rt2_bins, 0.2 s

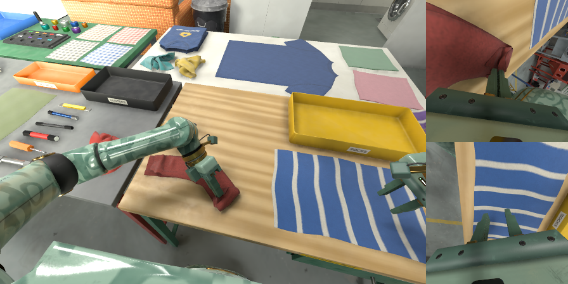R 353 -375 982, 0 0 -100, 95 31 0, 33. L 345 36 884, -39 -56 -73, -42 -60 68, 2. Base. Head 10 52. Camera 127 13 1406, 61 11 -79, 17 -99 0

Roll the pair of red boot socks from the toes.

0 128 128 128 128 128 128 179 129 129 127 126 128 127 243 128 128 128 128 128
